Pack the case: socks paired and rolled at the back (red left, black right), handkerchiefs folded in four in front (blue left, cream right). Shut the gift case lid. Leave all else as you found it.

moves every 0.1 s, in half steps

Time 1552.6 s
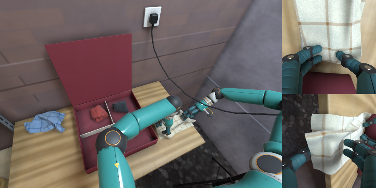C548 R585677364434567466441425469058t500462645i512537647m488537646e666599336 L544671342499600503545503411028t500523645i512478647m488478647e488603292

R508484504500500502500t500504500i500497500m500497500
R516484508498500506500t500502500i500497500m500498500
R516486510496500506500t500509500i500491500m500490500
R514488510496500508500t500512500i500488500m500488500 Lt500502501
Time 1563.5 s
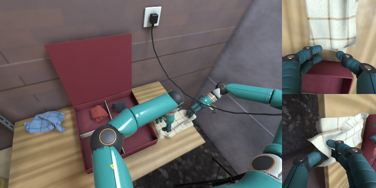C548 R590670366439573469435432466000t500493646i512503647m488504648e670597333 L542658341498600506544506411028t500523645i512478647m488478647e486596290

R502482504504500492500 L476440493506500504500
R504482502504500492500 L464450487506500504500
R506482502506500490500 L450462481506498504500
R506480504506500488500 L443468477506496502500
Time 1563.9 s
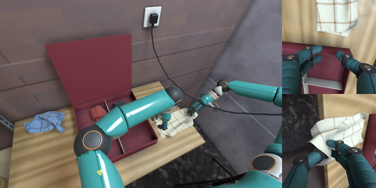C548 R591666367445579472430438464000t500493646i512503647m488504648e670593332 L533648338495599511545512412028t500523645i512478647m488478647e479589286

R506480504504500488500 L441470475506496502500
R506482502504500490500 L441470475506498504500e451476463
R508480502506500488500 L441470475506498504500e453474459
R510478504506500488500 L437480473506496504500
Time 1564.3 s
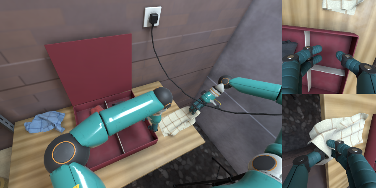C548 R593662367452584476425446462000t500493646i512503647m488504648e670590330 L520642332492598516547518413028t500523645i512478647m488478647e467584278

R510478504506500488500 L429488470504496504500
R512476504506498486500 L429490470504498504500
R512476504506498486500 L429492472504498502500
R510476506506500486500 L429490472504496502500
